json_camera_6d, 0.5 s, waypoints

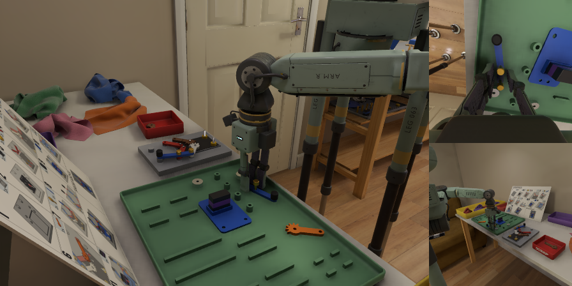R 82 85 742, 0 89 45, -75 29 -59, 26. Camera 436, 1 -89 -45
{"arm": {"position": [0.082, 0.085, 0.742], "rotation": [0.661, 0.341, -0.668, -0.750, 0.295, -0.592], "gripper": 0.026}}

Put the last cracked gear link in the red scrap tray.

{"arm": {"position": [0.083, 0.057, 0.729], "rotation": [0.661, 0.341, -0.669, -0.751, 0.294, -0.592], "gripper": 0.026}}
